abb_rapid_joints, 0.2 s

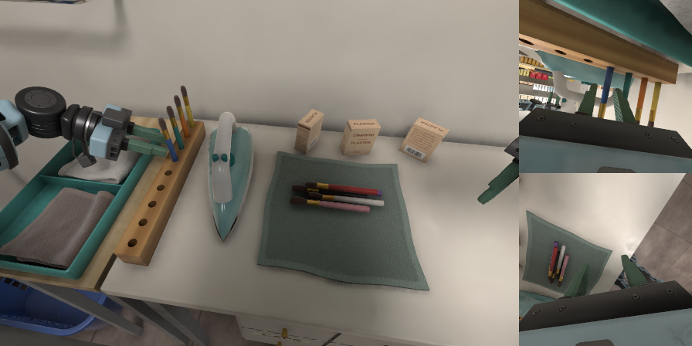R joints 137 62 -93 121 -75 97 -69, 420 -285 1011, 0 0 -100, -79 -62 0, 56. L joints 104 65 -88 86 148 -53 97, 571 283 914, 23 -85 -47, 97 26 0, 30. Torso joints 384. Base. Head 9 49. Camera 200 12 1284, 65 10 -75, 15 -99 0
T_ROB_R: MoveAbsJ [137.5,62.2,-92.9,120.9,-75.3,97.2,-68.8], vmax, fine, tool0;
T_ROB_R: g_MoveTo 56.2;
T_ROB_L: MoveAbsJ [104.0,65.0,-87.6,85.7,148.1,-52.8,96.9], vmax, fine, tool0;
T_ROB_L: g_MoveTo 30.0;
Set_torso [384.2];
Set_base [0.0,0.0,0.0];
Set_head [8.7,48.6];

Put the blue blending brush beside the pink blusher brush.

T_ROB_L: MoveAbsJ [103.8,64.6,-87.6,85.7,148.0,-52.3,97.0], vmax, fine, tool0;
Set_head [8.9,48.6];
